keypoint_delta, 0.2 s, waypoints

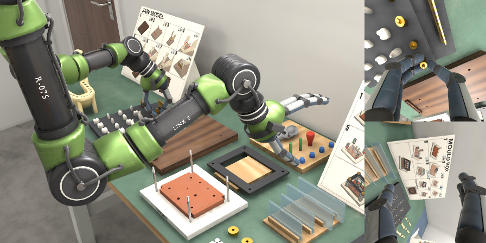R 216 548 883, 81 48 34, 41 -87 27, 126, tips 0 -75 146, 12 74 147, -12 74 147. L -155 755 1421, 0 100 0, 100 0 -2, 4, tips 0 11 145, 12 -11 147, -12 -10 146. Base. Camera 809, -5 49 87, 100 10 0

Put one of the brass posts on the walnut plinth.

R500500500t500500500i500500500m500500500 L513477491495500501504500500t500497499i500503499m500502499 B500500500
